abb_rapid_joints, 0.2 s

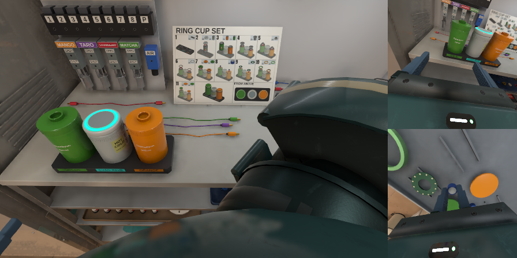R joints 96 135 -98 65 -92 84 -86, -72 -749 62, 0 -1 -100, 28 -96 1, 22. L joints 50 72 -82 129 -53 -12 -63, 433 127 127, 65 -73 -18, -75 -67 0, 105. Torso joints 399. Base. Head -48 46. Camera 84 -60 478, 47 -52 -72, -74 -67 0
T_ROB_R: MoveAbsJ [95.7,135.5,-98.4,65.0,-91.8,84.0,-86.4], vmax, fine, tool0;
T_ROB_R: g_MoveTo 22.4;
T_ROB_L: MoveAbsJ [49.9,72.5,-82.1,129.1,-53.0,-12.4,-63.5], vmax, fine, tool0;
T_ROB_L: g_MoveTo 105.2;
Set_torso [398.6];
Set_base [0.0,0.0,0.0];
Set_head [-47.7,45.7];

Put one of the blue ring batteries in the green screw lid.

T_ROB_R: MoveAbsJ [93.2,139.6,-97.0,79.2,-91.6,84.4,-76.6], vmax, fine, tool0;
T_ROB_R: g_MoveTo 12.8;
Set_head [-47.6,45.7];
